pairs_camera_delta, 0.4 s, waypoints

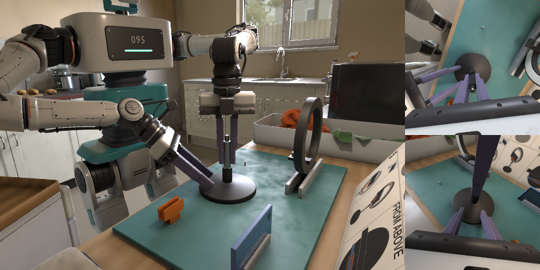R 13 114 653, 74 65 20, 1 28 -96, 50. L 63 59 636, 4 96 29, 100 -1 -9, 17. Base. Camera 1161, -4 -96 -29

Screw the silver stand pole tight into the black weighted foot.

R: position x=+0 y=+5 z=+1 rotation rx=+0.3 ry=-0.1 rz=+0.5 grip=+1 | L: position x=+1 y=+1 z=+0 rotation rx=+0.1 ry=+1.3 rz=+0.4 grip=+15
